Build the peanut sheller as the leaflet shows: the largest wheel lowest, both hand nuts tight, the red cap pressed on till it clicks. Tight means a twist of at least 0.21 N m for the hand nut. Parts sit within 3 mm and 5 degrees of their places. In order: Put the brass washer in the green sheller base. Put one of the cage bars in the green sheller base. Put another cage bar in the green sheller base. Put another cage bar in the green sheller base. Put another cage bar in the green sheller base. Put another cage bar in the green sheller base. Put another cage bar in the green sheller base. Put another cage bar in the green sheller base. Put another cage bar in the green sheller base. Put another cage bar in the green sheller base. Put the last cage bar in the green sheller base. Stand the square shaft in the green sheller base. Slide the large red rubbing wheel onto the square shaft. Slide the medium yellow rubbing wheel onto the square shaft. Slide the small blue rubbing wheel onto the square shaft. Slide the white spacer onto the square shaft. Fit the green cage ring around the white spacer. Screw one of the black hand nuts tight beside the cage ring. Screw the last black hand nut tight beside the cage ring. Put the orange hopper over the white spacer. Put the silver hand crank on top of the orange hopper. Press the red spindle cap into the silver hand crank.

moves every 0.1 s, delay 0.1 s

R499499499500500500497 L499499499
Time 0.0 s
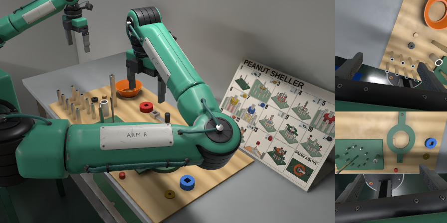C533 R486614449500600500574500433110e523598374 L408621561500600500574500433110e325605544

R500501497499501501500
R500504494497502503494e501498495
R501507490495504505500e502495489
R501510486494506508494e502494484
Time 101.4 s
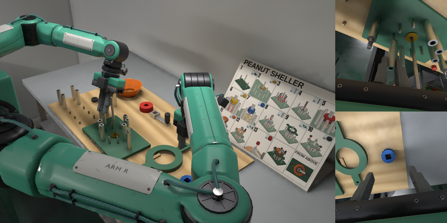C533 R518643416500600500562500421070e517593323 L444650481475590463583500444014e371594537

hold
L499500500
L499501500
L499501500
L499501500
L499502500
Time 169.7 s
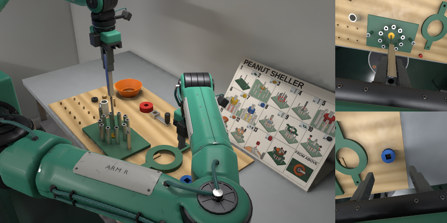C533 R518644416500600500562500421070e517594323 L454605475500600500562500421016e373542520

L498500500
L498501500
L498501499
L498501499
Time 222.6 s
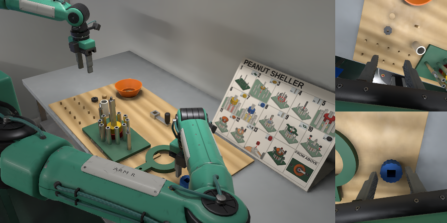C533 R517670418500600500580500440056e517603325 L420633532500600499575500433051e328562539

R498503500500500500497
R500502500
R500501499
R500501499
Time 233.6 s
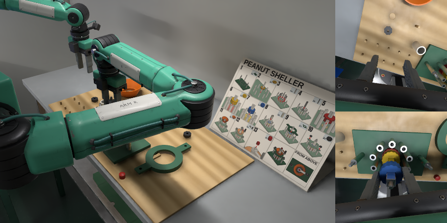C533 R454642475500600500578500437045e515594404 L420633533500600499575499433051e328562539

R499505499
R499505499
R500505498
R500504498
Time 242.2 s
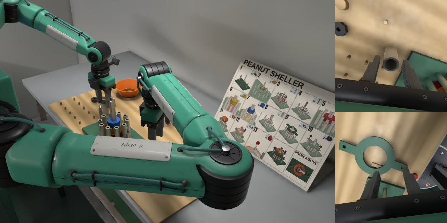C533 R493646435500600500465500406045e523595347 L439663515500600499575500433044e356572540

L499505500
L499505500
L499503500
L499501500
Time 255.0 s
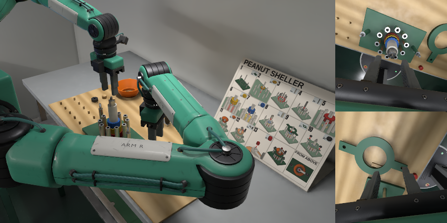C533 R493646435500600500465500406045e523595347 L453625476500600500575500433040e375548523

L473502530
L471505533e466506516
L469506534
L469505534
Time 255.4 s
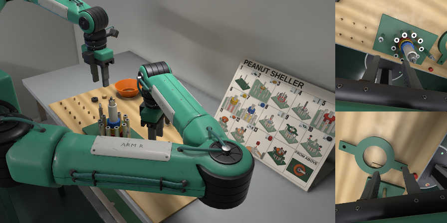C533 R493646435500600500465500406045e523595347 L443624488500600500574500433044e362550530

L468505535e463509513
L468505534
L469505532
L470506530
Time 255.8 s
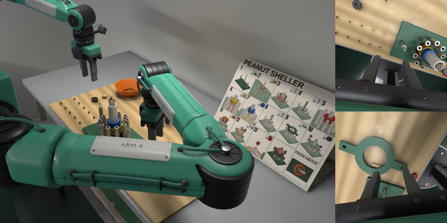C533 R493646435500600500465500406045e523595347 L430627503500600500574500433044e344553536

L470506530e466510505
L471507529
L476505523
L483503516
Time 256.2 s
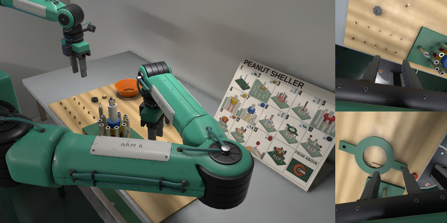C533 R493646435500600500465500406045e523595347 L418630516500600500574500433044e328558538

L492500508
hold
L500499499
hold
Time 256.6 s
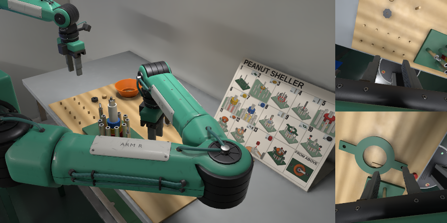C533 R493646435501600500465500406045e523595347 L413631521500600500574500433044e323560539

hold
R499500499
R500505499
R501512499500500500503
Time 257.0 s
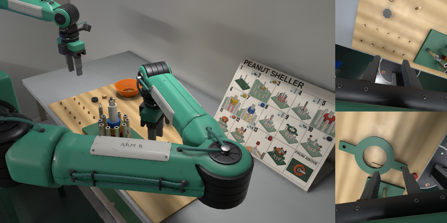C533 R493646435501600500465500406045e523595347 L413631521500600500574500433044e323560539

R502522499500501500500
R502529499500501500495
R502531498
R502528498
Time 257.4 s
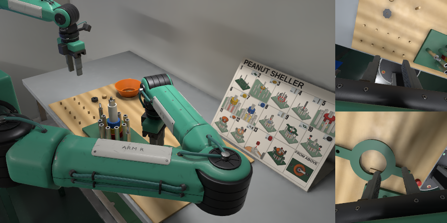C533 R494657435500600499464499407042e523599347 L413631521500600500574500433044e323560539

R501522499
R500516499
R499510499
R499505499
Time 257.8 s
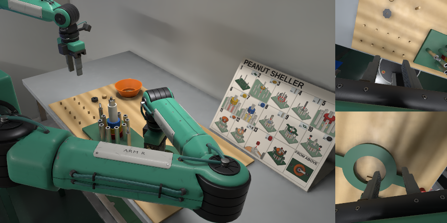C533 R495666434500600499464499407042e523603346 L413631521500600500574500433044e323560539

R499503499
R499503500
R500503500
R500504500
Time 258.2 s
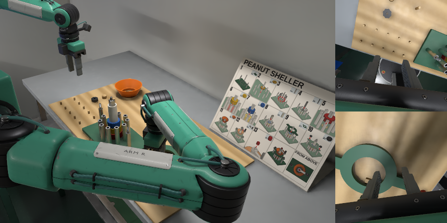C533 R495668434500600499464500407042e523604346 L413631521500600500574500433044e323560539

R499504499
R499504499
hold
hold
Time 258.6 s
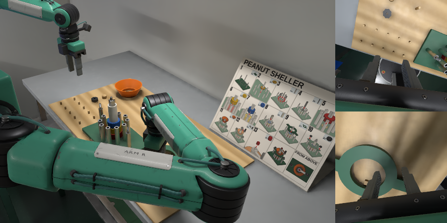C533 R495670434500600499464500407042e523605346 L413631521500600500574500433044e323560539

hold
R499501500501501500496
R499503500
R498504500
R498504501e501499504
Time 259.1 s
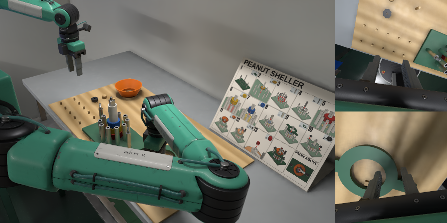C533 R495670434500600500463500407038e523605346 L413631521500600500574500433044e323560539

R499504500
R500503500
R499502499500500500503
R499502499
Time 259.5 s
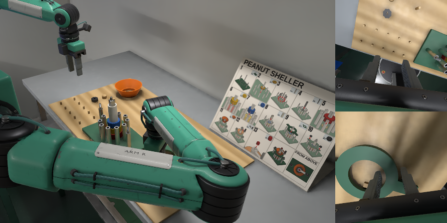C533 R495672435500600500463500407038e523605347 L413631521500600500574500433044e323560539

R499502499500500500495
R499502499
R499502499
hold
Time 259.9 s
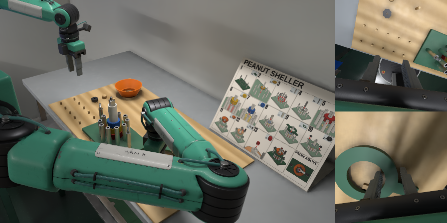C533 R495674435500600500463500407036e523605347 L413631521500600500574500433044e323560539

R499500499
R499500499500500500464
hold
hold
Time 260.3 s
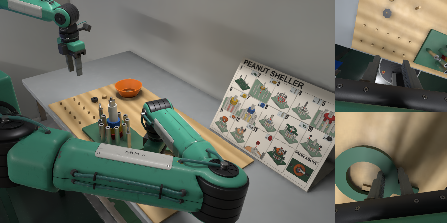C533 R494674435500600500463500407025e523606347 L413631521500600500574500433044e323560539

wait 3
R499494499
R499486499
R500477500
R500470500
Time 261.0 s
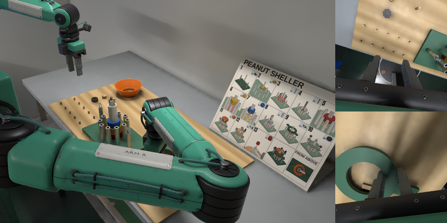C533 R494672434500600500463499407025e523605346 L414631521500600500574500433044e323560539

R500468501
R499468501
R499470501
R499472500
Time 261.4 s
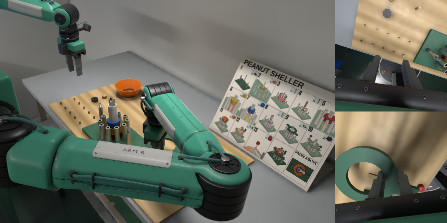C533 R495660435500600500463500407025e523601346 L413631521500600500574500433044e323560539

R499476500
R499482499
R499490499
Re500496502
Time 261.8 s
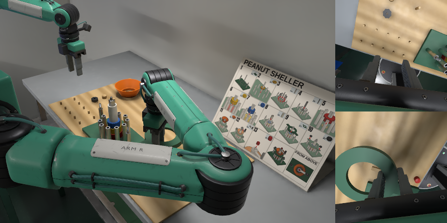C533 R495650435500600500463500407025e523597346 L413631521500600500574500433044e323560539

hold
hold
R499499500
hold
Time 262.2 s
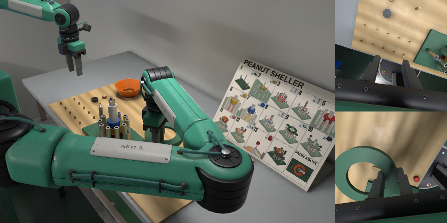C533 R495649435500600500463500407025e523596346 L413631521500600500574500433044e323560539

R499497500501499500500
R500491499501497500500
R500483499501494500500
R499474499501491499500
R498469501500489499500
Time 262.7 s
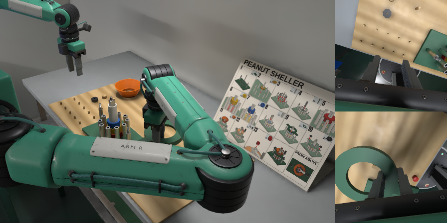C533 R495647435500600500466500406025e523595346 L413631521500600500574500433044e323560539

R495472506500487500500
R491479510500486500500
R489483512500485500500
R489484512501485500500
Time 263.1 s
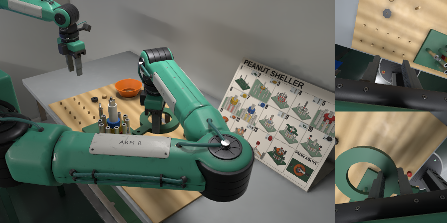C533 R493635437500600500486500401025e524592350 L413631521500600500574500433044e323560539

R488484512501486500500
R487484512501486499500e500491521
R487484513500486499500
R487486513500486500500
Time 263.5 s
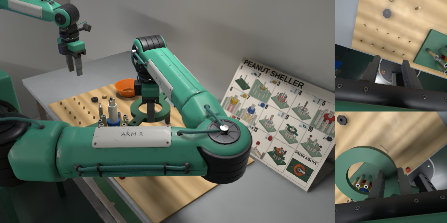C533 R488629442500600500508500400025e524589358 L413631521500600500574500433044e323560539

R483491515501486500500
R477495517501487500500
R473497520501488500500
R471497521501488500500
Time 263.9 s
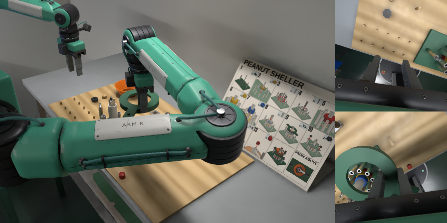C533 R481626449500600500528500404025e524587368 L413631521500600500574500433044e323560539

R470497522501487500500e493495537
R469497521500488500500
R471499520500488500500
R475503517501489500500
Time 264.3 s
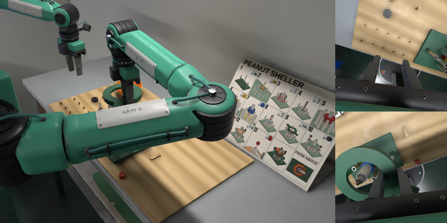C533 R469625459501600500546499411025e521585384 L413631521500600500574500433044e323560539

R484507511501493500500
R492510504
R497512500
R499512498
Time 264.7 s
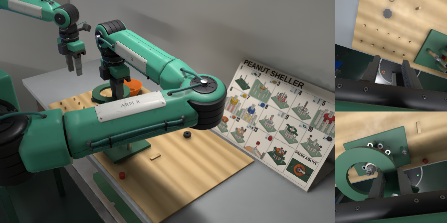C533 R461628465501600500555499416025e519586393 L413631521500600500574500433044e323560539

R500512498
R499512499
R499513499
R499514499
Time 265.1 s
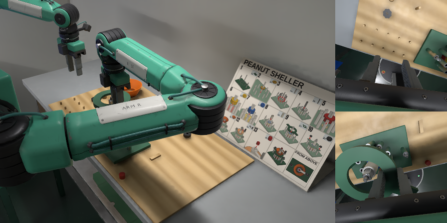C533 R461634464501600500555499416024e519590393 L413631521500600500574500433044e323560539

R500513499
R500512499
R500509498
R499506498
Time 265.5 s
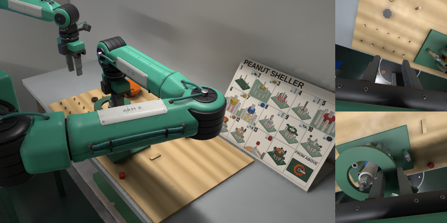C533 R461641465501600500555499416024e519593393 L413631521500600500574500433044e323560539

R499504499
R499504500
R500504500
R500504499
